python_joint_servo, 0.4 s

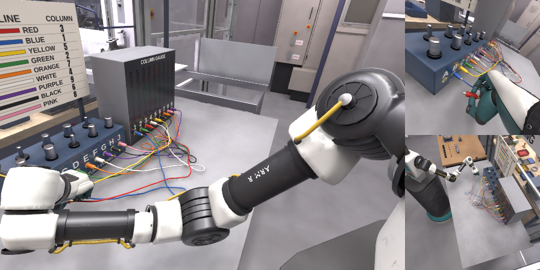R joints 27 22 77 -26 -105 108, 454 -527 58, 17 -22 -96, -52 -85 10, 2, tips 17 34 106, 19 57 107, 6 45 63, -10 43 56, -22 42 51. Torso joints 370. Base. Camera 324 -18 515, -36 -80 -48, -93 37 8
arm.servo_j([0.470, 0.388, 1.337, -0.457, -1.840, 1.893])
arm.gripper.move(0.002)
arm.move_thumb(0.017, 0.034, 0.106)
arm.move_index(0.019, 0.057, 0.107)
arm.move_middle(0.006, 0.045, 0.063)
arm.move_ring(-0.010, 0.043, 0.056)
arm.move_little(-0.022, 0.042, 0.051)
torso.move(0.370)
base.move(0.000, 0.000, 0.000)

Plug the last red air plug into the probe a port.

arm.servo_j([0.524, 0.307, 1.108, -0.716, -1.738, 2.192])
arm.gripper.move(0.000)
arm.move_thumb(0.018, 0.038, 0.104)
arm.move_index(0.020, 0.053, 0.105)
arm.move_ring(-0.011, 0.042, 0.056)
arm.move_little(-0.021, 0.042, 0.051)
